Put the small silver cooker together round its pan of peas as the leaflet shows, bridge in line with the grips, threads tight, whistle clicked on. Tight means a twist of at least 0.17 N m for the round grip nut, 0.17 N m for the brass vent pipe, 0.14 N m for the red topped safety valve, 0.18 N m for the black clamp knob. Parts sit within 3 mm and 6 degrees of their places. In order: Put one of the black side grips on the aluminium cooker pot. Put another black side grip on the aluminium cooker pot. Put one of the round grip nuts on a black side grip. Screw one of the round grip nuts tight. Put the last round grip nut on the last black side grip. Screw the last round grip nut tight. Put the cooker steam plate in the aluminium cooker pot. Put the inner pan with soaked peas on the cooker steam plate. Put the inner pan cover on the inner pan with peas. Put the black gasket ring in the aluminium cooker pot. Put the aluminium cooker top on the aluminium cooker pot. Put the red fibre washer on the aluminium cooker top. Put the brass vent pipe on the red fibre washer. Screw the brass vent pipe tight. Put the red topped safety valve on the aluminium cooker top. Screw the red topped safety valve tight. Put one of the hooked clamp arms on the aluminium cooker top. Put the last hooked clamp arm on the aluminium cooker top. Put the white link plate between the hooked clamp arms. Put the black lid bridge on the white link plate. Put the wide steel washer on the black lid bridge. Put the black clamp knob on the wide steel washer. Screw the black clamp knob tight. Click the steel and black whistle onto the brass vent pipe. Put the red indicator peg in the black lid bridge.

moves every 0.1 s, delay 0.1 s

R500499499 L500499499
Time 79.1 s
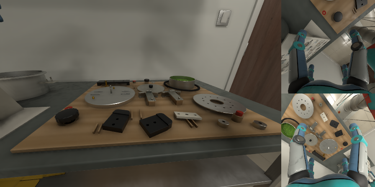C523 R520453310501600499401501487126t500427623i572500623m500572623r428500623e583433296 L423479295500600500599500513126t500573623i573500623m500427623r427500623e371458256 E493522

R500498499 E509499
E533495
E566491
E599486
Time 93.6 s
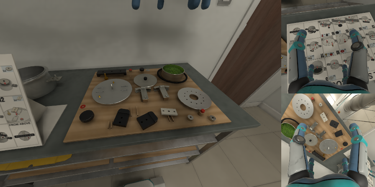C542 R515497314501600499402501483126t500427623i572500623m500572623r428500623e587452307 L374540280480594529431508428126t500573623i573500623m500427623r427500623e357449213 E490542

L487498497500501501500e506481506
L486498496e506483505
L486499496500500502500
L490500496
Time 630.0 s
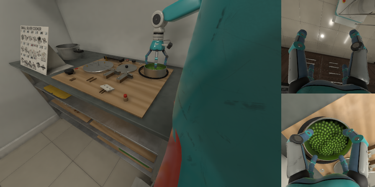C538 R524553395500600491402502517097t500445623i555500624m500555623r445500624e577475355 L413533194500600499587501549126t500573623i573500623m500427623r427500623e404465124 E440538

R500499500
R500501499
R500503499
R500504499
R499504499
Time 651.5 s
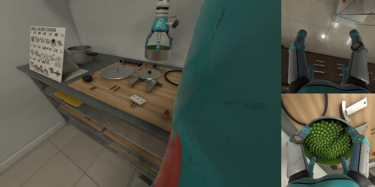C538 R524531394500600500402500518113t500437624i563500624m500563624r437500624e582448353 L416535196500600499586501551126t500573623i573500623m500427623r427500623e411467124 E440538

B568502504
B570502501
L501499499 B572502499
B573502499
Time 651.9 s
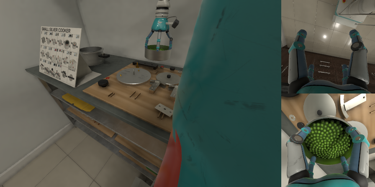C539 R521531388500600500402500519113t500437624i563500624m500563624r437500624e579448347 L412535191500600499587501550126t500573623i573500623m500427623r427500623e407467119 E440538

B574502498
B574501497
B574501497
B574501498
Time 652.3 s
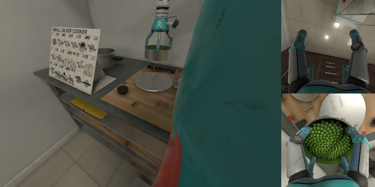C538 R519530393500600499402500519113t500437624i563500624m500563624r437500624e577447351 L409534196500600499587501550126t500573623i573500623m500427623r427500623e404466124 E440538

B573501499
B572501499
B569501498
B568501498
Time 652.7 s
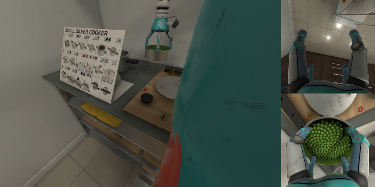C538 R523529395500600499402500517113t500437624i563500624m500563624r437500624e582446353 L416533196500600499586501551126t500573623i573500623m500427623r427500623e412464124 E440538

B565501497
B562500497
B559500496
B555500497
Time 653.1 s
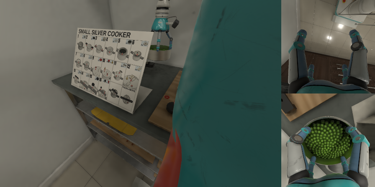C538 R520529392500600499402500517113t500437624i563500624m500563624r437500624e577446352 L412533194500600499586501551126t500573623i573500623m500427623r427500623e408464122 E440538

B551500497
B547500497
B542500497
B537500497
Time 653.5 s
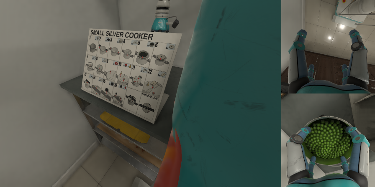C539 R519529390500600499401500517113t500437624i563500624m500563624r437500624e577446350 L414533191500600499586501552126t500573623i573500623m500427623r427500623e409465119 E440538

B532500497
B527500497
B522500497
B516500497
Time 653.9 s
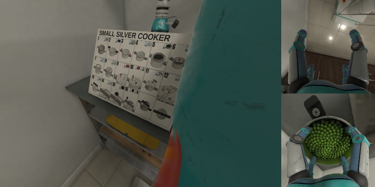C538 R524530388500600499402500518113t500437624i563500624m500563624r437500624e580447348 L415534191500600499586501550126t500573623i573500623m500427623r427500623e408466120 E440538

B510500497
B505500498
hold
hold
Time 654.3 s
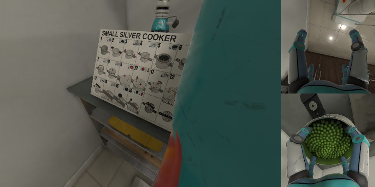C538 R525530391500600499402500518113t500437624i563500624m500563624r437500624e579447352 L416534194500600499586501550126t500573623i573500623m500427623r427500623e408466123 E440538

hold
hold
hold
hold
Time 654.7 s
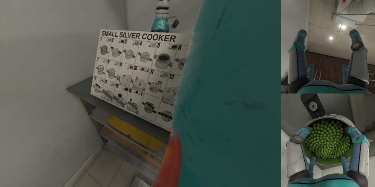C538 R526530390500600499402500518113t500437624i563500624m500563624r437500624e581447351 L417534193500600499586501550126t500573623i573500623m500427623r427500623e409465122 E440538

hold
R499498500
R497498501
R496498502
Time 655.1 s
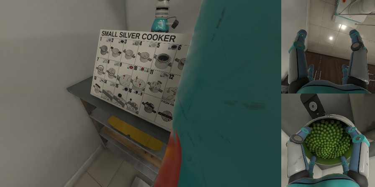C538 R526530390500600499402500518113t500437624i563500624m500563624r437500624e581447351 L417534193500600499586501550126t500573623i573500623m500427623r427500623e409465122 E440538

R495498502
R495497502
R495497502
R495498502
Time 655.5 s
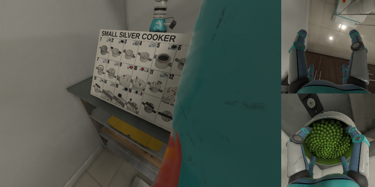C538 R523530391500600500402500518113t500437624i563500624m500563624r437500624e581453352 L417534193500600499586501550126t500573623i573500623m500427623r427500623e409465122 E440538

R496499502
R496498503
R496498503
R495498502
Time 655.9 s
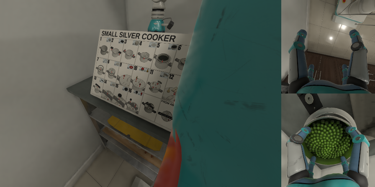C538 R521531393500600500402500518113t500437624i563500624m500563624r437500624e581458354 L417534193500600499586501550126t500573623i573500623m500427623r427500623e409465122 E440538

R496499502
R497500501
R498501501
R497502501
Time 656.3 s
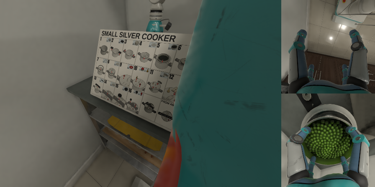C538 R520532394500600499402500518113t500437624i563500624m500563624r437500624e580462355 L417534193500600499586501550126t500573623i573500623m500427623r427500623e409465122 E440538

R497502501
R499502500
R501502499
R502502499
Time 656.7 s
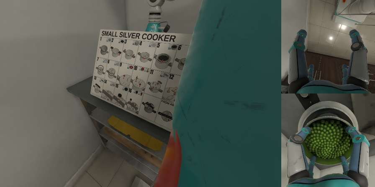C538 R519534394500600499402500518113t500437624i563500624m500563624r437500624e579465356 L417534193500600499586501550126t500573623i573500623m500427623r427500623e409465122 E440538

R501502499
R501502499
R501502500
R500502500
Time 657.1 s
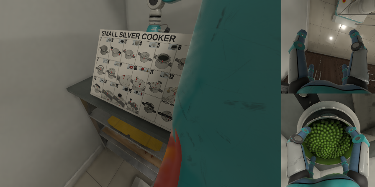C538 R519536394500600500402500518113t500437624i563500624m500563624r437500624e579466356 L417534193500600499586501550126t500573623i573500623m500427623r427500623e409465122 E440538

R500502499
R500503499
R500503499
R500502500
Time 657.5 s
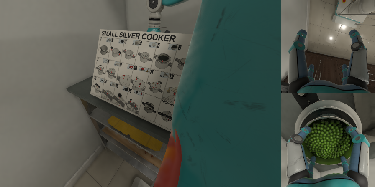C538 R519539394500600499402500518113t500437624i563500624m500563624r437500624e579468356 L417534193500600499586501550126t500573623i573500623m500427623r427500623e409465122 E440538

R500501499
R500502499
R500503499
R500502500
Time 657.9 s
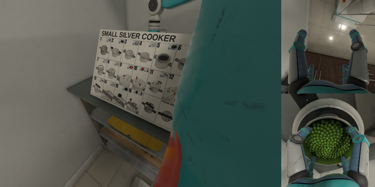C538 R519542394500600499402500518113t500437624i563500624m500563624r437500624e579470356 L417534193500600499586501550126t500573623i573500623m500427623r427500623e409465122 E440538

R501502500
R501502500
R500503500
R500502500
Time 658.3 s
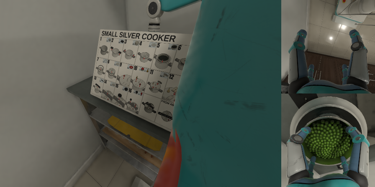C538 R519544394500600500402500518113t500437624i563500624m500563624r437500624e579471356 L417534193500600499586501550126t500573623i573500623m500427623r427500623e409465122 E440538

R500502500
R500502500
R500503499
R500503499
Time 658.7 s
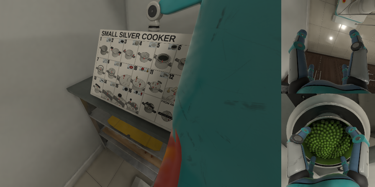C538 R519546394500600500402500518113t500437624i563500624m500563624r437500624e578473356 L417534193500600499586501550126t500573623i573500623m500427623r427500623e409465122 E440538

R501502499
R501502500
R501503500
R501503499
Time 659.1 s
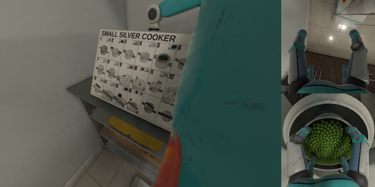C538 R519549394500600499402500518113t500437624i563500624m500563624r437500624e578474356 L417534193500600499586501550126t500573623i573500623m500427623r427500623e409465122 E440538

R501502499
R500502500
R500502500
R500502500
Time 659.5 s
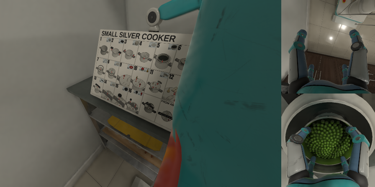C538 R519551394500600500402500518113t500437624i563500624m500563624r437500624e578476356 L417534193500600499586501550126t500573623i573500623m500427623r427500623e409465122 E440538

R500503500
R500503500
R501502500
R501500500
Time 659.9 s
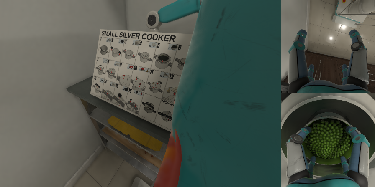C538 R519554395500600499402500518113t500437624i563500624m500563624r437500624e577478357 L417534193500600499586501550126t500573623i573500623m500427623r427500623e409465122 E440538

R501499499
hold
hold
hold
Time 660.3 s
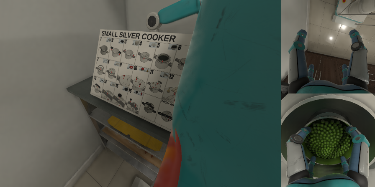C538 R519554394500600500402500518113t500437624i563500624m500563624r437500624e577478356 L417534193500600499586501550126t500573623i573500623m500427623r427500623e409465122 E440538

hold
hold
R500496500
hold
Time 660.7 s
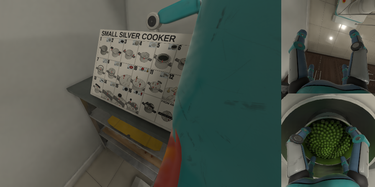C538 R519554394500600499402500518113t500437624i563500624m500563624r437500624e577478356 L417534193500600499586501550126t500573623i573500623m500427623r427500623e409465122 E440538

hold
hold
R500498499
R499500498
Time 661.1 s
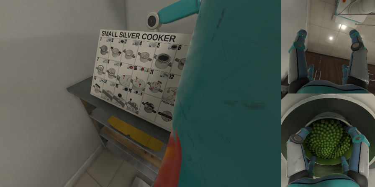C538 R519554395500600499402500518113t500437624i563500624m500563624r437500624e577478356 L417534193500600499586501550126t500573623i573500623m500427623r427500623e409465122 E440538

R499501498
R499501499
R500500499
hold
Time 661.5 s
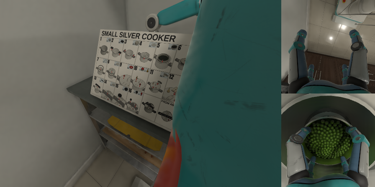C538 R518556394500600499402500518113t500437624i563500624m500563624r437500624e577480357 L417534193500600499586501550126t500573623i573500623m500427623r427500623e409465122 E440538

hold
hold
hold
R501497500
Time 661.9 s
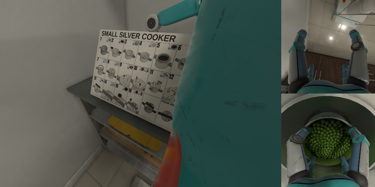C538 R518556394500600499402500518113t500437624i563500624m500563624r437500624e577480357 L417534193500600499586501550126t500573623i573500623m500427623r427500623e409465122 E440538

hold
R501498499
hold
R501499499
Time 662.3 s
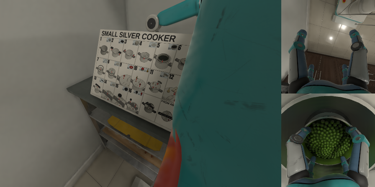C538 R518557394500600499402500518113t500437624i563500624m500563624r437500624e577480356 L417534193500600499586501550126t500573623i573500623m500427623r427500623e409465122 E440538

hold
R501498499
R500498499
R500499499
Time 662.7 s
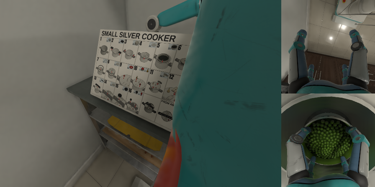C538 R519557394500600499402500518113t500437624i563500624m500563624r437500624e577480356 L417534193500600499586501550126t500573623i573500623m500427623r427500623e409465122 E440538

hold
R501498500
hold
R500499500
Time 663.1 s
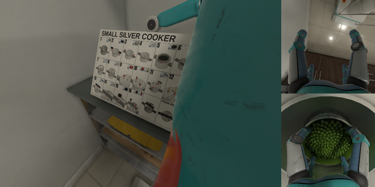C538 R519558394500600500402500518113t500437624i563500624m500563624r437500624e577481356 L417534193500600499586501550126t500573623i573500623m500427623r427500623e409465122 E440538

R500500499
R501497500
R500497500
R500498500
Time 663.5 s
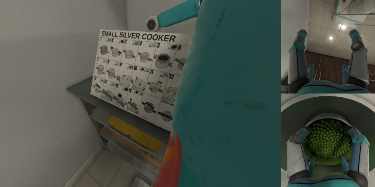C538 R519558394500600500402501518113t500437624i563500624m500563624r437500624e577481357 L417534193500600499586501550126t500573623i573500623m500427623r427500623e409465122 E440538

hold
hold
hold
hold
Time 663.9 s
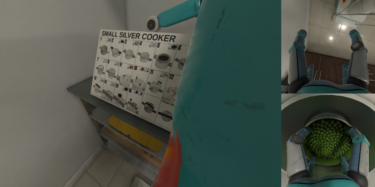C538 R518558394500600500402500518113t500437624i563500624m500563624r437500624e577481357 L417534193500600499586501550126t500573623i573500623m500427623r427500623e409465122 E440538

hold
hold
hold
hold
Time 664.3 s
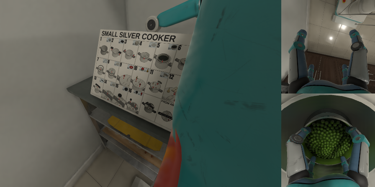C538 R518558394500600500402500518113t500437624i563500624m500563624r437500624e577481357 L417534193500600499586501550126t500573623i573500623m500427623r427500623e409465122 E440538

Rt500502500i503500499m500499500r502500500
Rt500504500i496500500m500496500r504500500
hold
R500500499t500504500i496500500r504500500
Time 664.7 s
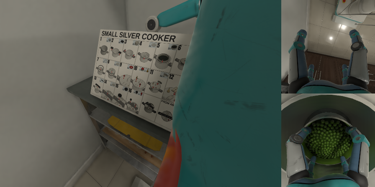C538 R518557394500600500402500518109t500439624i562500623m500561624r439500623e577481357 L417534193500600499586501550126t500573623i573500623m500427623r427500623e409465122 E440538

Ri496500500m500496500r504500500
Ri496500500r504500500
Rt500497500i496500500m500496500
Rt500501500i495500500m500496500r505500500
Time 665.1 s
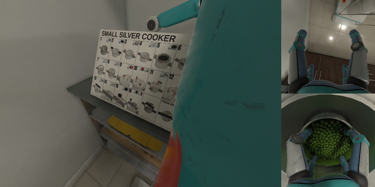C538 R518558394500600500402500518102t500442624i557500623m500557624r444500623e577481357 L417534193500600499586501550126t500573623i573500623m500427623r427500623e409465122 E440538

Rt500514500i479500500m500479500r521500499
Rt500504500i499500500m500499500r500500499
R501495500t500508499i495500499m500494499r504500499
R501488500t500506499i492500499m500492499r507500500
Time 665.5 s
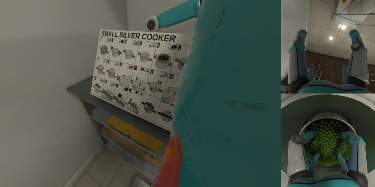C538 R518558394500600499402500518086t500449624i547500624m500547624r453500623e577481357 L417534193500600499586501550126t500573623i573500623m500427623r427500623e409465122 E440538

R501480500t500508499r512500500
R501473500t500508500i488500500m500488500r512500500
R502468499t500511500i493500500m500493500
R504466498t500511500i495500500m500495500r505500500
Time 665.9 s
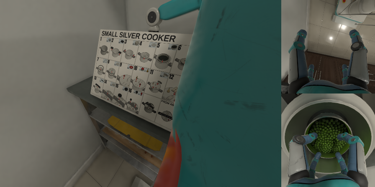C538 R519547394500600500402500518064t500459623i536500623m500536623r464500623e578474356 L417534193500600499586501550126t500573623i573500623m500427623r427500623e409465122 E440538

R508469496t500505500i495500500m500495500r504500500
R513473494t500505500
R518475494t500505499i491500498m500491498r508500498
R522477495t500503500i499500500m500499500r501500500
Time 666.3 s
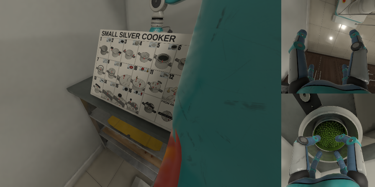C538 R523537392500600500402500518053t500467623i532500623m500532623r467500623e581464355 L417534193500600499586501550126t500573623i573500623m500427623r427500623e409465122 E440538

R520481496t500505499i492500498m500492498r509500498
R515486497499500499500t500499501i503500501m500503501r498500501
R509491497 L500499500
R505495499
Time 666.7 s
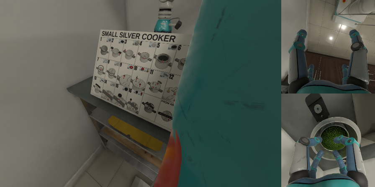C538 R530530391501600499402501518045t500470623i528500622m500528622r472500622e580443350 L417534193500600499586501550126t500573623i573500623m500427623r427500623e409465122 E440538

Rt500499500
hold
hold
hold
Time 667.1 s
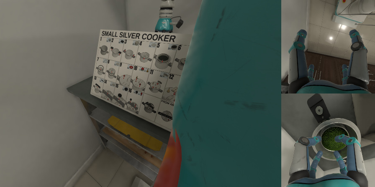C538 R531529391501600499402501518050t500468623i532500623m500531623r469500623e579440349 L417534193500600499586501550126t500573623i573500623m500427623r427500623e409465122 E440538

hold
B497500500
B491500500
B484500500
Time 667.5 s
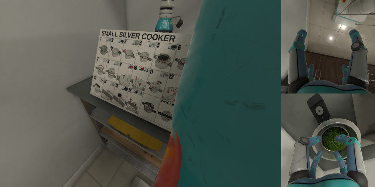C538 R531530390501600499402501518050t500468623i532500623m500532623r469500623e579440349 L418534192500600499586501550126t500573623i573500623m500427623r427500623e410465122 E440538

B477500498
B471500497
B465501497
B459501497
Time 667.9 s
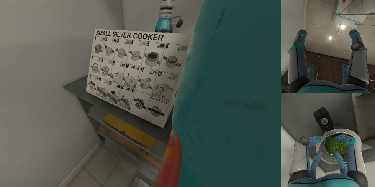C538 R530529390501600499402501518050t500468623i532500623m500532623r469500623e576440349 L417534192500600499586501551126t500573623i573500623m500427623r427500623e407465122 E440538

B454501497
B448501497
B443501497
B440501498
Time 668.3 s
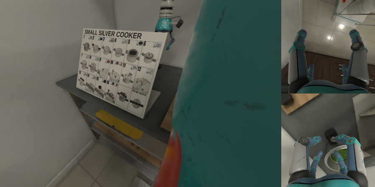C537 R532529388501600499402501519050t500468623i532500623m500532623r469500623e577440347 L417534191500600499587501550126t500573623i573500623m500427623r427500623e407465122 E440538

B436501498
B433501499
B430500500
B428500500
